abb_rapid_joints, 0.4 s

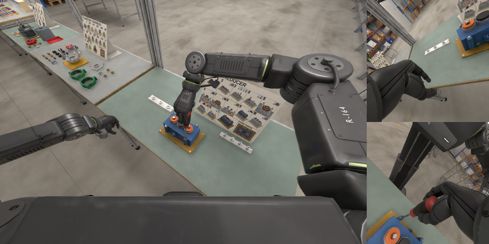R joints 94 22 -100 90 131 -80 -91, 416 -12 1145, 0 0 -100, -88 48 0, 30, tips 12 17 105, 20 59 106, 5 59 106, -8 34 55, -18 33 50. L joints 44 87 -71 127 42 -42 50, 421 323 1043, 0 0 -100, -99 17 0, 10, tips 13 -24 105, 13 -56 106, 5 -37 62, -9 -34 55, -18 -33 50. Torso joints 891. Base. Head 0 56. Camera 125 1 1549, 56 0 -83, 0 -100 0
T_ROB_R: MoveAbsJ [93.5,22.5,-99.8,89.7,130.8,-80.1,-90.8], vmax, fine, tool0;
T_ROB_R: g_MoveTo 29.6;
T_ROB_R: Set_thumb [12.4,16.9,104.6];
T_ROB_R: Set_index [20.5,59.3,105.8];
T_ROB_R: Set_middle [5.1,58.8,105.8];
T_ROB_R: Set_ring [-8.2,33.9,55.3];
T_ROB_R: Set_little [-17.6,33.2,49.9];
T_ROB_L: MoveAbsJ [44.1,87.0,-70.7,127.1,42.1,-42.1,50.2], vmax, fine, tool0;
T_ROB_L: g_MoveTo 9.9;
T_ROB_L: Set_thumb [13.0,-23.7,105.0];
T_ROB_L: Set_index [12.7,-55.7,105.7];
T_ROB_L: Set_middle [5.4,-36.7,62.3];
T_ROB_L: Set_ring [-8.5,-33.9,55.3];
T_ROB_L: Set_little [-18.1,-33.2,49.7];
Set_torso [890.7];
Set_base [0.0,0.0,0.0];
Set_head [0.0,55.9];

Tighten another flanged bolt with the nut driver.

T_ROB_R: MoveAbsJ [96.7,31.3,-104.0,101.2,127.7,-59.2,-65.9], vmax, fine, tool0;
T_ROB_R: g_MoveTo 11.2;
T_ROB_R: Set_thumb [15.3,43.5,95.5];
T_ROB_R: Set_index [19.0,46.6,101.6];
T_ROB_R: Set_middle [5.0,46.4,100.4];
T_ROB_R: Set_ring [-8.2,33.9,52.3];
T_ROB_R: Set_little [-17.6,33.2,47.9];
T_ROB_L: MoveAbsJ [43.9,86.8,-70.9,127.0,41.4,-42.1,50.6], vmax, fine, tool0;
T_ROB_L: g_MoveTo 9.6;
T_ROB_L: Set_thumb [12.8,-23.2,105.0];
T_ROB_L: Set_index [12.6,-55.4,105.7];
T_ROB_L: Set_middle [5.3,-36.0,61.7];
T_ROB_L: Set_ring [-8.6,-33.9,55.0];
T_ROB_L: Set_little [-18.1,-33.3,49.7];
Set_torso [893.1];
Set_base [0.0,-0.1,0.0];
Set_head [-0.1,55.9];
